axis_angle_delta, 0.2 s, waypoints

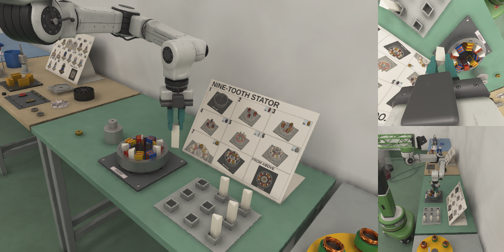R 610 -221 198, 0 0 -100, -77 64 0, 22. Base. Camera -1 -755 616, 70 55 -46, 64 -77 5

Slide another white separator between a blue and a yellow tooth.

position: 2.1 6.6 -0.2; rotation: 0.01 0.00 1.00 19.1; gripper: 0.0
base: 0.0 0.1 0.0
